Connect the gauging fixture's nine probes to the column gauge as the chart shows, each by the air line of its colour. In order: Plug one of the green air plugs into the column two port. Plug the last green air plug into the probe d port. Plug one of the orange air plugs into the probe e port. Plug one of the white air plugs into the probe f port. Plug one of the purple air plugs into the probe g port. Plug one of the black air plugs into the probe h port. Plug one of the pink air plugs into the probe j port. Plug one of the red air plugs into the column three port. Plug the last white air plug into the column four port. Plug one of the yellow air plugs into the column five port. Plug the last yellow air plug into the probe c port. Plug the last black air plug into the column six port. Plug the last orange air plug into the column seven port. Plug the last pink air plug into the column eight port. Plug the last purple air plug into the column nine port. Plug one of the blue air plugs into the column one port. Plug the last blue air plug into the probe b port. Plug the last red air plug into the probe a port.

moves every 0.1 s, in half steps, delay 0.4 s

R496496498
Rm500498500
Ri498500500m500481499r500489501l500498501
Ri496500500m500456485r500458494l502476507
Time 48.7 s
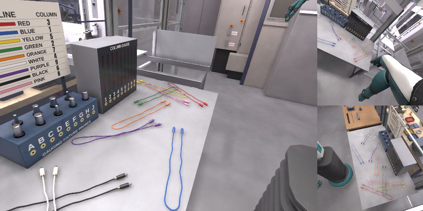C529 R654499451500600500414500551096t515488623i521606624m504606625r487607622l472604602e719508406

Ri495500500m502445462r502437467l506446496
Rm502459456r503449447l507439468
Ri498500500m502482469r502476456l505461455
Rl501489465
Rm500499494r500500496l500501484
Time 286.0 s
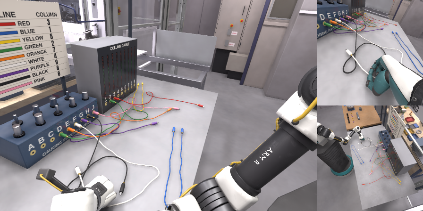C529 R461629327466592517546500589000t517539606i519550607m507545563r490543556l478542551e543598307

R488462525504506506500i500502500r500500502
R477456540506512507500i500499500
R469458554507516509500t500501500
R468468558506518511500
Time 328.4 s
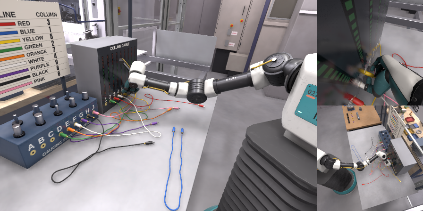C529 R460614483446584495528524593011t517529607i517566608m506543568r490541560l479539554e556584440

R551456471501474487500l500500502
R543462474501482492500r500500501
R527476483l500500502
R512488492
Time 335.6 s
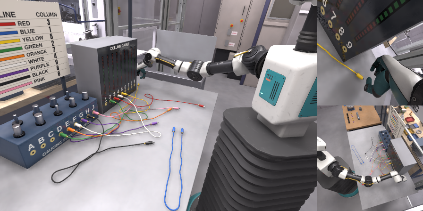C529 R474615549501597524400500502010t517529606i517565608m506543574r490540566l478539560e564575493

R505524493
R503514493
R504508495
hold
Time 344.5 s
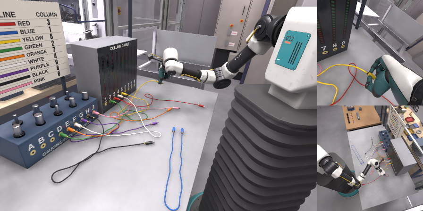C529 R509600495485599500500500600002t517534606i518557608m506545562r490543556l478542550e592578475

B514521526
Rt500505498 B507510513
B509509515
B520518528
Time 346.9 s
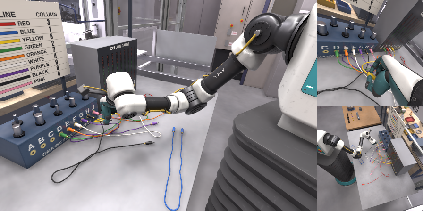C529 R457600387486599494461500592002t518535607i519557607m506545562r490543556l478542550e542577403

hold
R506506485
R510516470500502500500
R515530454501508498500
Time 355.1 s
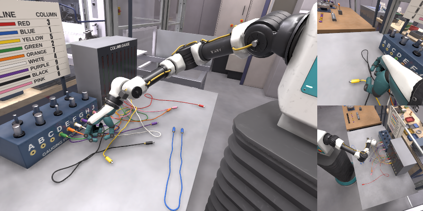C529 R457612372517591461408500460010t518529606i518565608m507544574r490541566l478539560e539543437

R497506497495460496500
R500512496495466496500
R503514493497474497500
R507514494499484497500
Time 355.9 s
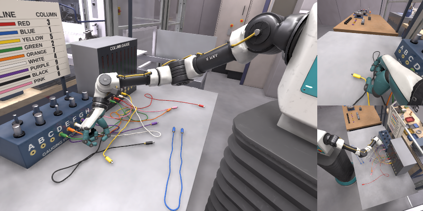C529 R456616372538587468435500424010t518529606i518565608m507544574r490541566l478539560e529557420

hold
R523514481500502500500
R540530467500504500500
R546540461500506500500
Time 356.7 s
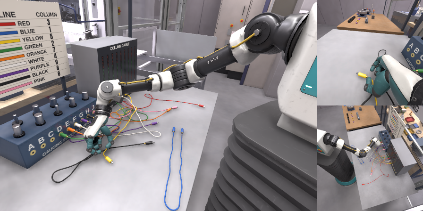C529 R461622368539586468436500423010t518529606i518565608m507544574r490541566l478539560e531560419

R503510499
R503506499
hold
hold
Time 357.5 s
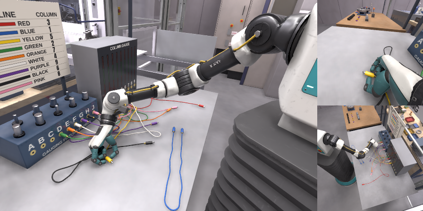C529 R465629364537587467434500425010t518529606i518565607m507544574r490541566l479539559e536565417

Ri501495500
R503498499t500501500i501495500
R503494499t501502499i501496498m500500499l500500499
R503488499t501507497i501492496m500500497r500500497l500500497
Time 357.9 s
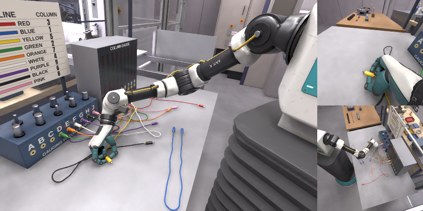C529 R465629364537587467434500425004t518533606i518561607m507544574r490541566l479539559e536565417

R503474499t501510495i502490494l501500497
R503456499t500506497i501494497m500500497r500500497
R503442499t500505498i501495498m500500497r500500497l501501498
R503438499m500500497l501501498
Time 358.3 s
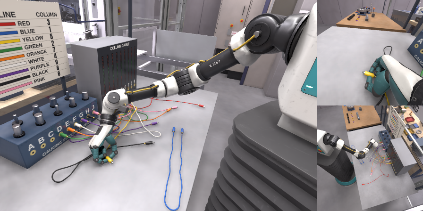C529 R465628364537587467434500425002t518533606i519557608m507544574r490540566l479539559e536564418

R501456498m500500497r500500497l500500498
Rm500500497r500500497l500500498
hold
Rm500500497r500501497l500501498
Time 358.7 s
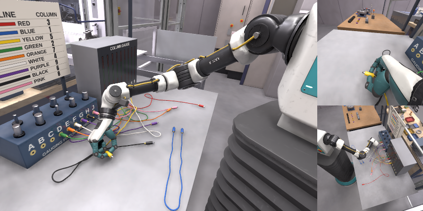C529 R465620364538587467434500425001t518534606i519557608m507544570r490540562l479540556e536560422

hold
hold
R503496499m500501498r499501499l500501499
hold
hold
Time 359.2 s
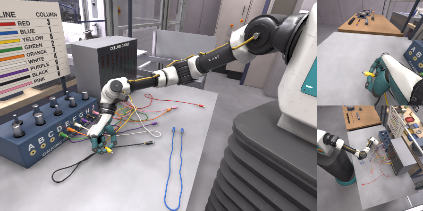C529 R465616364538587467434500425001t517534606i519557608m507544565r490541558l479540553e535557425

R500490500499506502500r500501499
R499480502499514502500
R498474504499524502500
R498478506499534502500
R498482506497540501500
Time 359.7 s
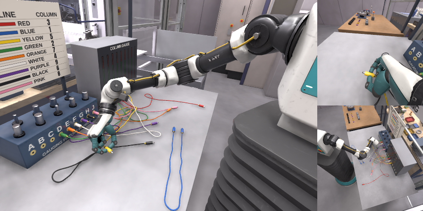C529 R465616364538587467434500425002t517534606i519557608m507545563r490542556l478541551e535557425

R498486506497540503500
R498488504497536503500
R499488502499532502500
R499488502499528502500
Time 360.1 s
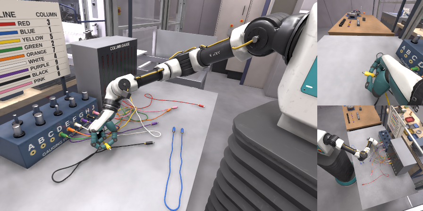C529 R464613365530587460422499438002t517534606i519557608m507545563r490543556l478542551e537549432

R499490502499524502500
R499492502499522502500
R499492502499522502500r500501500
R500490500499522502500
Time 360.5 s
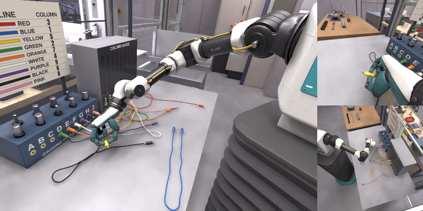C529 R463611366519587453409497458002t517534606i519557608m507545563r490543556l478542551e539540439

R499490502499522502500
R497490501499522502500
R497490501497524501500
R498490504499526502500
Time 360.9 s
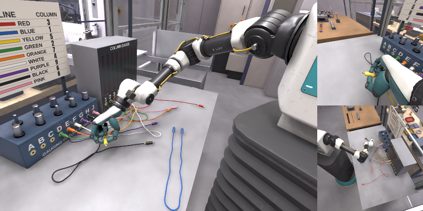C529 R462609367510587451404495472002t517534606i519557608m507545563r490543556l478542551e541538441

R498490506499528502500
R495488507498532504500
R493486506498538504500
R492484508500540504500
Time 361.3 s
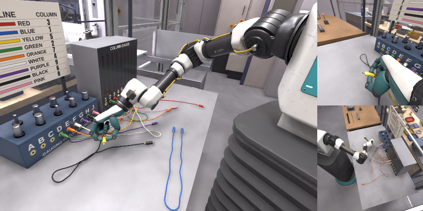C529 R461608368502586449401494487002t517534606i519557608m507545563r490543556l478542551e544540441

R492484508500542504500
R492486508500542504500
R492486508501542503500
R491486507501540503500
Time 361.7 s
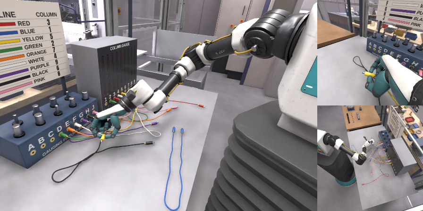C529 R459606369488586450401492510002t517534606i519557608m507545563r490543556l478542551e548543441

R490486509501540503500t501505498
R491488507503540503500t502506497i501494496
R491486507503542503500t501505498i500495497
R491488507503542503500t501506497i501494496
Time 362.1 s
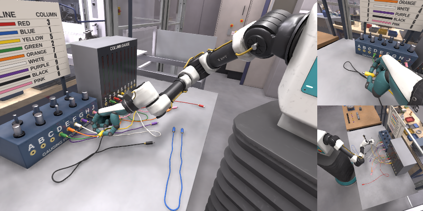C529 R457604372473585456408490537002t517534606i519557608m507545563r490543556l478542551e553553438

R491488507503542503500t501507497i501493496
R491488507503540503500t501509496i502492496
R491488505503540503500t501510495i502491495
R493488506504542502500t501508496
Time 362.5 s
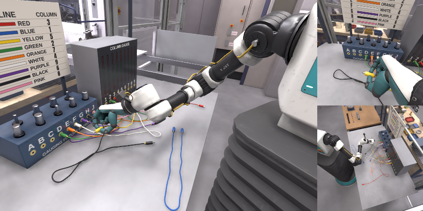C529 R455601374460585466422488561002t518534606i518557608m507545563r490543556l478542551e557568427

R493488506504542502500t501510495
R493488506504542502500t501508496i501492495
R491490505504540502500t501509496i501491495
R491490505504542502500t501507497i501492496
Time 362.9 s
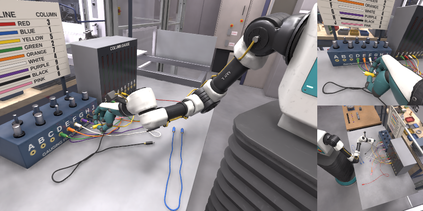C529 R453599377451585480442485580001t518535606i519557608m507545563r490543556l478542551e557580411

R493490506504542502500t501506497i501494496
R494490504504542502500t501504498i501495498
R495490502504540502500
R497490503504540502500
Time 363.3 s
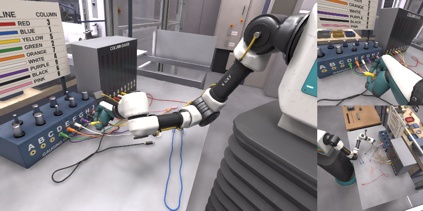C529 R451598379447584496466483593001t517535606i519557608m507545563r490543556l478542551e553585395

R496490505504540502500i501495497
R494488504504536500500
R493486506503530499500
R496488505502520501500
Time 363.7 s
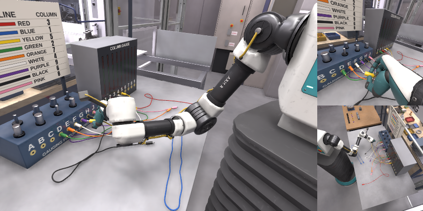C529 R449596380447584513493481598002t518534606i519557608m507545563r490543556l478542551e547586383

hold
hold
hold
R503498499
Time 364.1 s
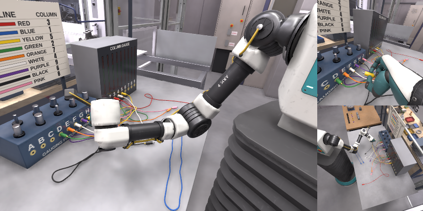C529 R448595382452583526516479596002t518534606i519557608m507545563r490543556l478542551e539583374

R503510499e498510504
R503526499e498528504
R503544499501500498500e498544504
R503552499e498552504
R501552498e498552504
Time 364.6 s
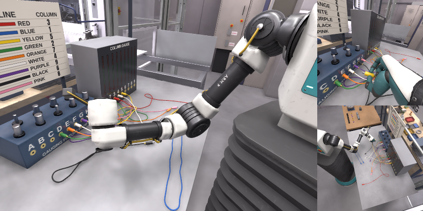C529 R448594382452583528518478596002t518534606i519557608m507545563r490543556l478542551e538582373

R501544498e498550504
R503528499e493546506
Re493528506
hold
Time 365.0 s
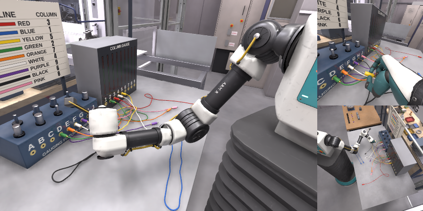C529 R448603383452583528518478596002t518534606i519557608m507545563r490543556l478542551e538589373

hold
hold
hold
hold
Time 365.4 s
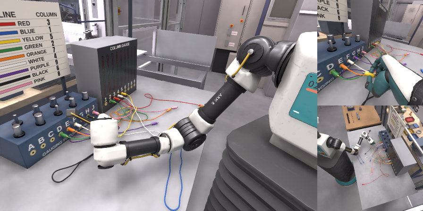C529 R448610382452583528518478596002t518534606i519557608m507545563r490543556l478542551e537598373

B503502498
B510508494
B519516488
B528524482
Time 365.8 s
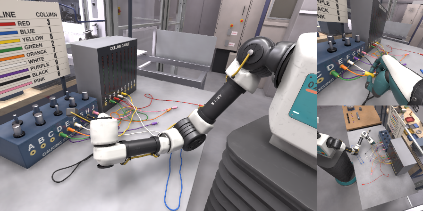C529 R448609382452583528518478596002t518534606i519557608m507545563r490543556l478542551e537598373

B536530477
R497498492 B542534473
R497498497500500500500 B546537471
B548539469
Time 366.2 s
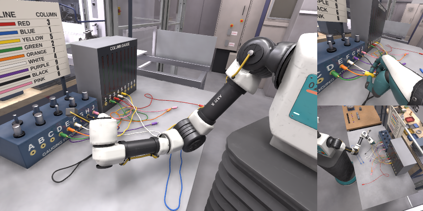C529 R448609382453583528520479596002t518534606i519557608m507545563r490543556l478542551e537598370

B547538470
B544535472
B539532475
B532526479
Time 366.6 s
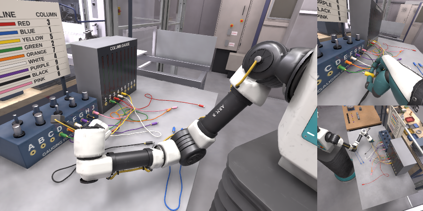C529 R445609371455583532527478594002t518534606i519557608m507545563r490543556l478542551e533598354

B524520484
B514512491
hold
hold
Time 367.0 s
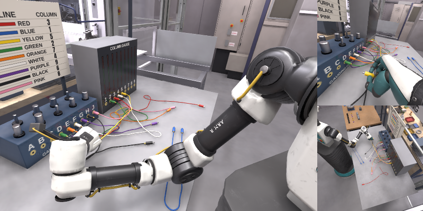C529 R440609361458583536534478591002t517534606i519557608m507545563r490543556l478542551e527598337

hold
hold
hold
hold
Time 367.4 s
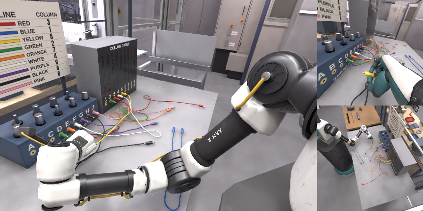C529 R439609358459583537537478590002t518534606i519557608m507545563r490543556l478542551e525598332

hold
hold
hold
R486502514
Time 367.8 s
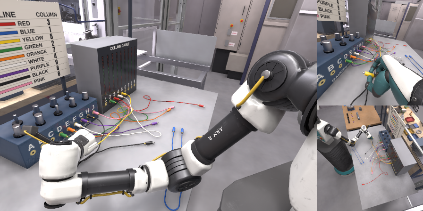C529 R439609358459583537537478590002t518534606i519557608m507545563r490543556l478542551e525598331

R464510529501502498500
R442520547
R432528554502504496500t501505497
R438528550t501507497i501494497
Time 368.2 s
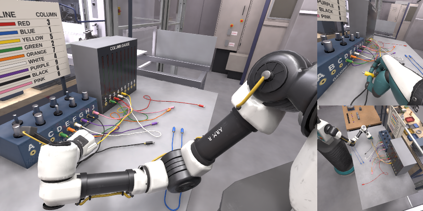C529 R439609358459583537537478590002t518534606i519557608m507545563r490543556l478542551e525598331

R452522537t500508496i501492495
R470512520502500501500t501509496
R484504508t501510495i502490494
Rt501508496i502491495
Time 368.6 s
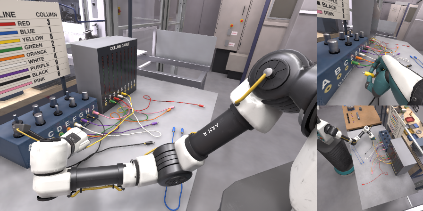C529 R429614366461584538538477590002t518534606i519557608m507545563r490543556l478542551e517593333

R500498500t500505498i501495497
Rt500504498
hold
hold
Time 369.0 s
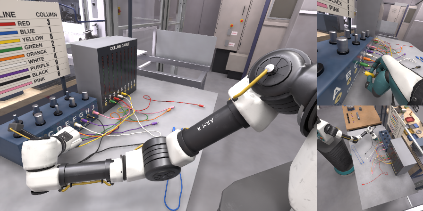C529 R422617372462584539539476589001t518535606i518557608m507545563r490543556l478542551e510588332

hold
hold
R504494500
hold
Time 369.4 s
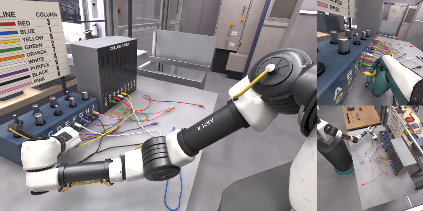C529 R421618372462584539539476589001t517534606i518557608m507545563r490543556l478542551e510588332

hold
hold
hold
hold
hold
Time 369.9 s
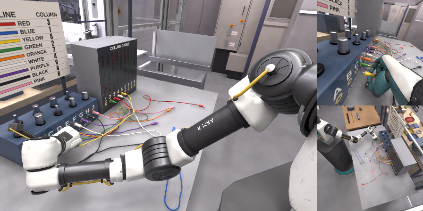C529 R421617372462584539539476589001t517534606i518557608m507545563r490543556l478542551e510588332

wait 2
R490498503
R480500507
R479498509
R487496505
R492494503
R495496502
R495494502
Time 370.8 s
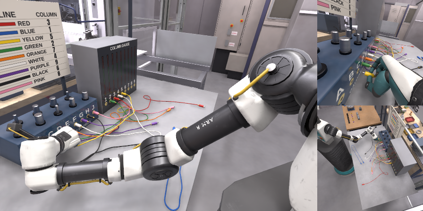C529 R419618373462584539539476589001t517535606i518557608m507545563r490543556l478542551e508587331

R496494500
R494492498i501494497
R495492496t501506497i502493496
R497492497t501507497i502492496
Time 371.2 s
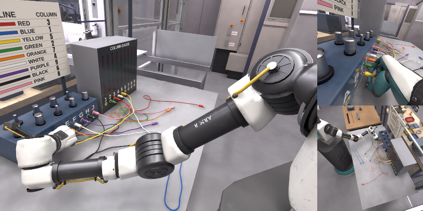C529 R417618374462584539539476589001t517534606i518557608m507545563r490543556l478542551e506585330

Rt502508496i502491494
Rt501509496i501490494
Rt502510495i501488493
hold
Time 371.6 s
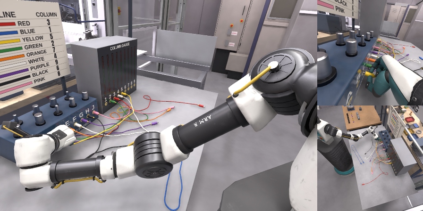C529 R416618374462584539539476589001t517535606i519557608m507545563r490543556l478542551e505583330

Rt503514492i503485490
R498494499t503517490i504483488
R496494500t503519490i504481488
R491492501
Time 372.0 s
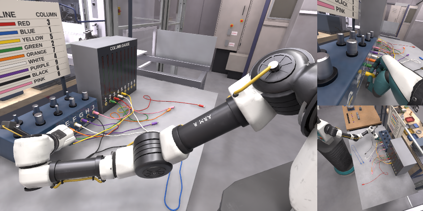C529 R416617374462584539539476589001t516535606i518557608m507545563r490543556l478542551e504583330

R487494501i504481487
R484492502
R482492501
R485492500
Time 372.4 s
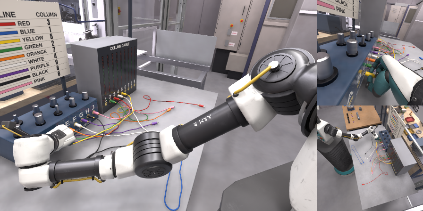C529 R415617374462584539539476589001t516535605i518557608m507545563r490543556l478542551e504583330

R490492498
R501494498
R504496500500498500500
R506496500
